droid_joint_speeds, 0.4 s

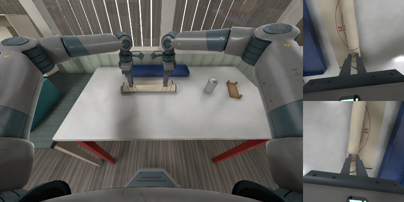R joints 103 21 -106 84 -77 80 -30, 668 -92 895, 0 0 -100, 100 1 0, 18. L joints 98 27 -98 88 97 -86 -30, 665 136 895, 0 0 -100, -100 -1 0, 18. Torso joints 609. Base. Head 0 49. Camera 133 0 1331, 66 0 -75, 0 -100 0

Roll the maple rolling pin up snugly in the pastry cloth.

[-0.04, -0.07, 0.02, -0.24, 0.01, 0.04, -0.16, 0.86, -0.03, -0.08, 0.02, -0.24, 0.00, -0.02, -0.15, 0.86, 0.000, 0.000, 0.000, 0.000, 0.00, 0.00]
